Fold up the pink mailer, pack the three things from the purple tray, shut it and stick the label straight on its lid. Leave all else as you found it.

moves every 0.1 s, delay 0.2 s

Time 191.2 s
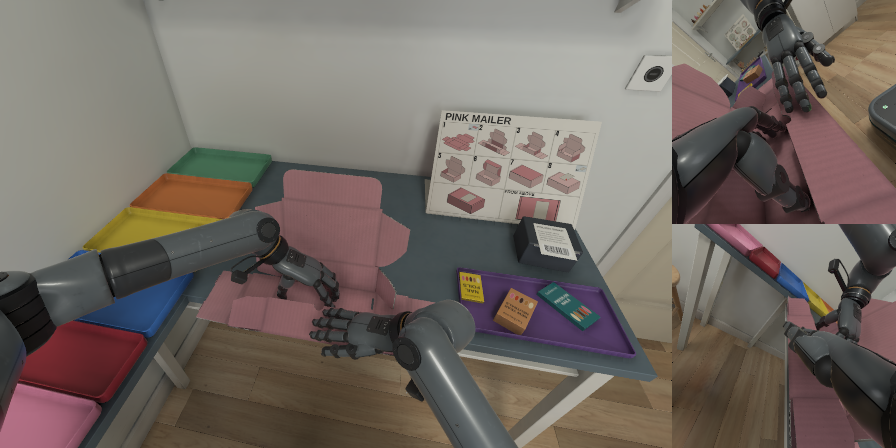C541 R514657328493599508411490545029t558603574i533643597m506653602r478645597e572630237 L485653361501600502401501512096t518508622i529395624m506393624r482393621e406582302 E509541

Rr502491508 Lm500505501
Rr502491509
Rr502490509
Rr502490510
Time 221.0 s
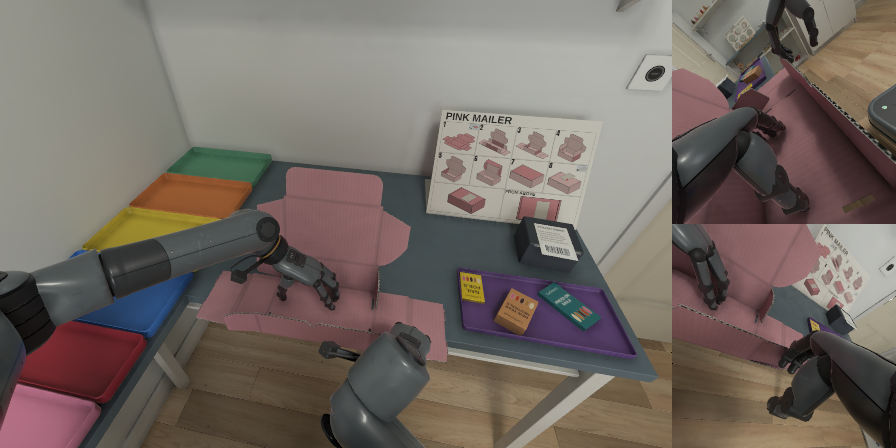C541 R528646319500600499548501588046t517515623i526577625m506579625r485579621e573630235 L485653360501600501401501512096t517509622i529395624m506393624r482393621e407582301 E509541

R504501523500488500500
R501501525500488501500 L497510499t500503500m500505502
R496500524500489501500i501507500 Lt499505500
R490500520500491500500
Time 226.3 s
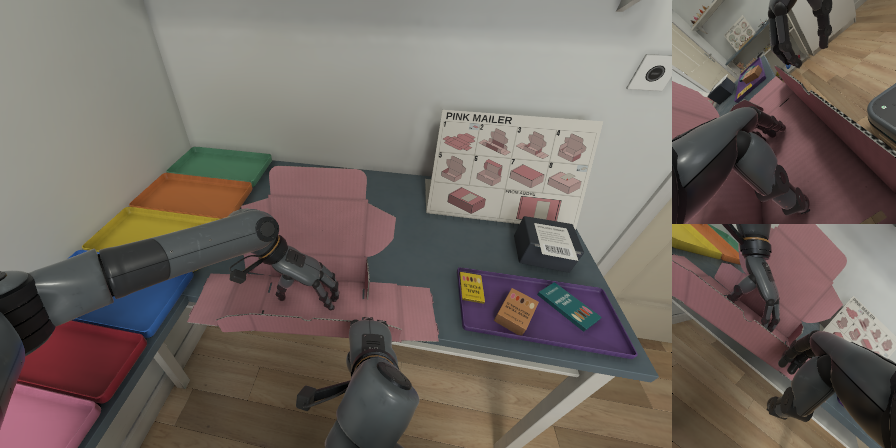C541 R513644320502599516508484598047t517515623i526578624m506579624r485579621e582627239 L485653360501600501401501513096t517510622i529395624m506392624r482393621e407582301 E509541

hold
hold
hold
hold
Lm500503501
hold
hold
hold
hold
Lm500504502
hold
Lt501498501
hold
hold
L499509499t501498500
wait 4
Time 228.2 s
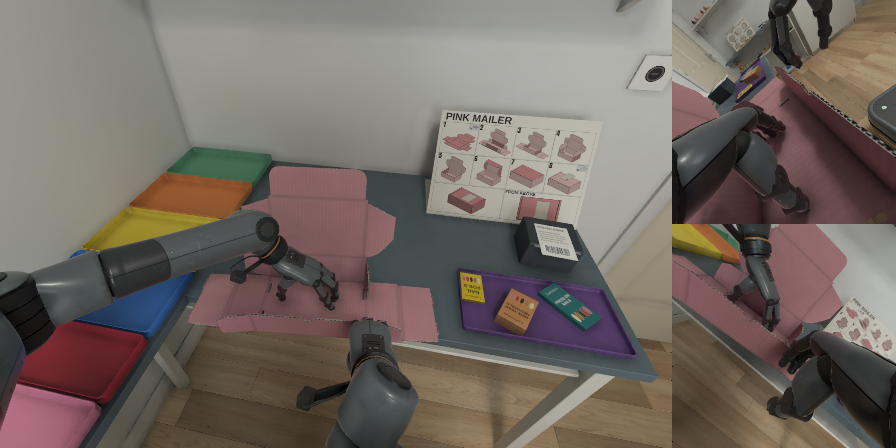C541 R513644320502599516508484598047t517515623i526578624m506579624r485579621e582627239 L485653360501600501401501513096t518509622i529395624m506393625r482393621e407582301 E509541

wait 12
Lt500499501
hold
hold
Lt500499500
hold
hold
hold
Lm500502501
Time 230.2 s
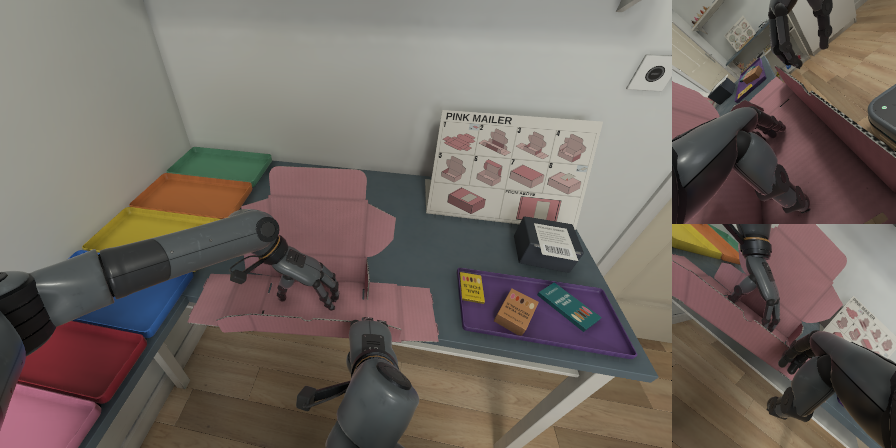C541 R513644320502599516508484598047t517515623i526578624m506579624r485579621e582627239 L485653360501600501401501512096t518509622i529395624m506393624r482393621e406582301 E509541

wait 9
Lt499499500
hold
R501497500500498500500t500495500i500505500m500505500r500504500 L499505499
R501489496499494500500t500490500i501510500m500511500r499510500 L498496499
R501483494498490500500t500485500i501515500m500515500r499515500 L498486499t500501501e496488502
R501482496498488500500t500488500i501512500m500512500 L499476500500499502500t500503500m500501500
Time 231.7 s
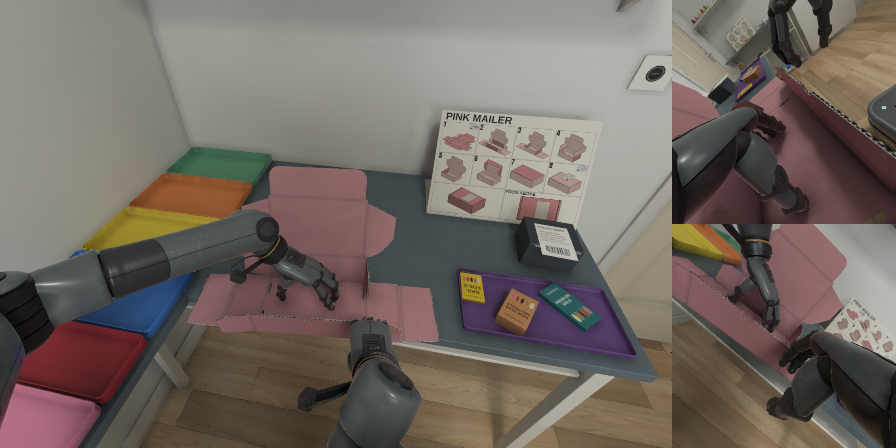C541 R513642319501599516503484599056t517511624i527583625m506583624r484583621e583626239 L484653359500600500401500512096t517509622i529395624m506394625r482393621e406582300 E509541

R502483501498488500500 L498472500500498501500t500504500m500498500
R502485506498487500500 L495469500500497500500m500498499
R502486510497486499500 L491469500500496500500
R503488513497486499500 L487472500499496500500
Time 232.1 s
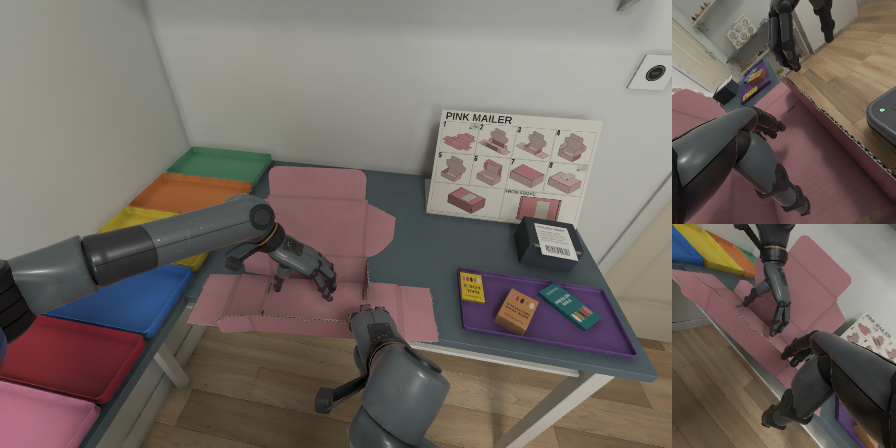C541 R513635319499599513485487598079t517499623i528595625m506595624r483594621e588624242 L483641359499600501400499509096t517513622i529395624m506394625r482393621e402575300 E509541

R503489514498485500500 L484477500499496500500
R502492514498485500500 L479485499500496499500
R500494515498484499500 L473492499500495498500
R499495517498484499500 L466495499500495498500e483487483
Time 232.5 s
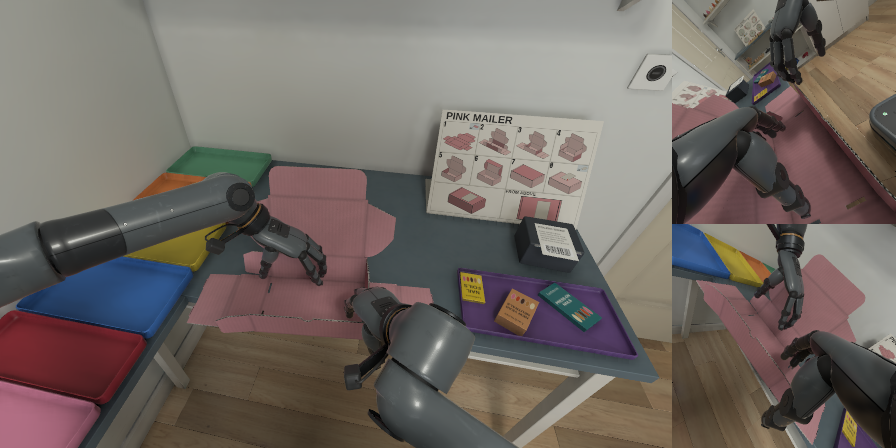C541 R514630324498600508463492592080t517499623i528595625m506595624r483595621e592620249 L476631359499600500400499503096t517513622i529395624m506393625r482393621e396569295 E509541

R498495519498484499500 L460496501500495498500e483485481
R498496520498483499500 L458497502499495498500
R497496521499483499500 L459498505499495498500
R496498521499483500500 L462499509500495499500
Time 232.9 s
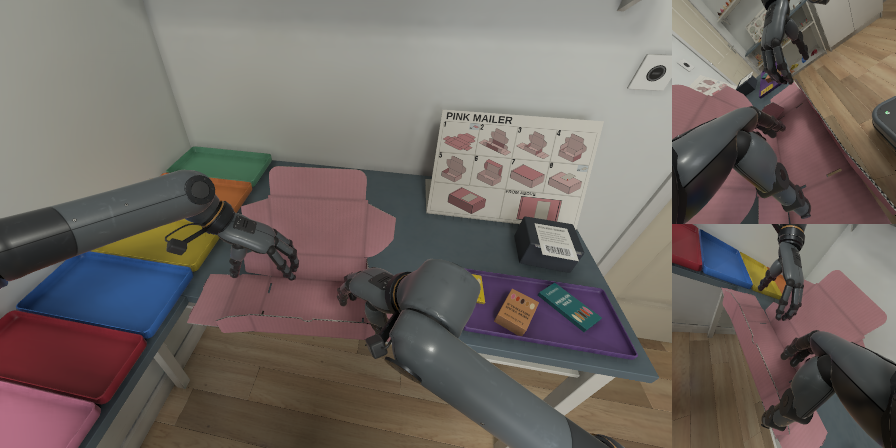C541 R514629332498600504440496580080t517499623i528595625m506595624r483595621e595614259 L460629359503600500400503495096t517513622i529395624m506393625r482393621e389564287 E509541

R495499521498483500500 L465500512500496499500
R494500523498483499500 L468501514500497499500
R491501525499483499500 L470503514500497500500
R487504526500483499500 L471505514500497500500
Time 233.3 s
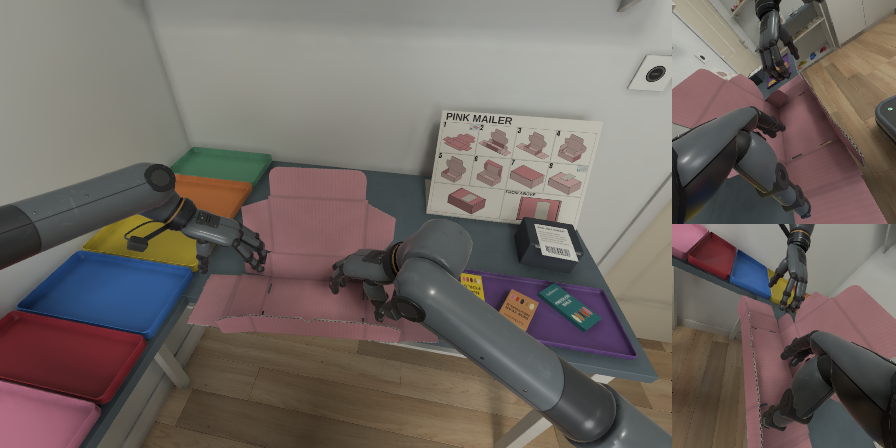C541 R512628342499600501421498561080t517499623i528595625m506595624r483595621e594608270 L444629364505600501401505489096t517513622i529395624m506393625r482393621e387563284 E509541

R484506525500484499500 L472506514500497500500
R485508524500484499500 L473507513500498500500e504503506
R487510521500485499500 L474508513500498500500
R489511515499486500500 L476508513500497500500
